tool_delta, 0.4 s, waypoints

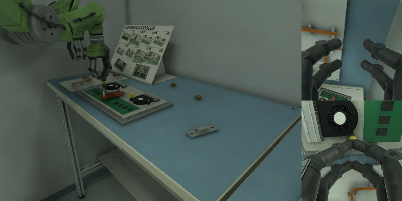R -222 233 828, 1 100 0, -76 0 -65, 0, tips 18 -4 146, 18 7 145, -18 6 146, -18 -6 146. L -382 175 1019, 0 100 0, -74 0 68, 29, tips 18 23 146, 18 -22 147, -18 -23 146, -18 23 146. Base. Camera 283, 0 39 92, 100 1 0

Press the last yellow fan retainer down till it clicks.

R500501499500499500519t500485500i500512501m500513501r500487501 L499500500t500500500i500500500m500500500r500500500 B500500500
